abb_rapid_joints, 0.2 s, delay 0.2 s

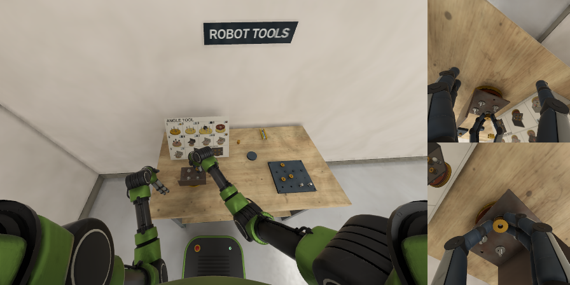R joints -33 18 81 14 -60 159, 540 107 73, 0 0 -100, -63 -78 0, 16, tips 0 -16 144, 12 17 146, -12 17 146. L joints 20 -13 119 5 -64 -165, 446 307 97, 13 -22 -97, 86 50 0, 126, tips 0 75 145, 12 -74 147, -12 -74 147. Torso joints 707. Base. Head 0 52. Camera 107 2 887, 62 0 -78, 0 -100 0
T_ROB_R: MoveAbsJ [-33.1,17.8,80.5,13.6,-60.4,159.2], vmax, fine, tool0;
T_ROB_R: g_MoveTo 16.2;
T_ROB_R: Set_thumb [0.0,-16.4,144.5];
T_ROB_R: Set_index [11.5,16.9,146.4];
T_ROB_R: Set_middle [-11.5,16.9,146.2];
T_ROB_L: MoveAbsJ [19.9,-13.0,118.9,5.1,-63.8,-164.6], vmax, fine, tool0;
T_ROB_L: g_MoveTo 126.1;
T_ROB_L: Set_thumb [0.0,75.2,145.4];
T_ROB_L: Set_index [11.5,-74.1,146.5];
T_ROB_L: Set_middle [-11.5,-74.1,146.5];
Set_torso [707.5];
Set_base [0.0,0.0,0.0];
Set_head [0.0,51.6];

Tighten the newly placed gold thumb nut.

T_ROB_R: MoveAbsJ [-33.3,17.8,80.5,11.6,-59.7,162.3], vmax, fine, tool0;
T_ROB_R: g_MoveTo 12.9;
T_ROB_R: Set_thumb [0.0,-15.7,143.9];
T_ROB_R: Set_index [11.5,16.7,145.9];
T_ROB_R: Set_middle [-11.5,16.6,145.7];
T_ROB_L: MoveAbsJ [19.9,-12.9,118.9,5.1,-63.8,-164.6], vmax, fine, tool0;
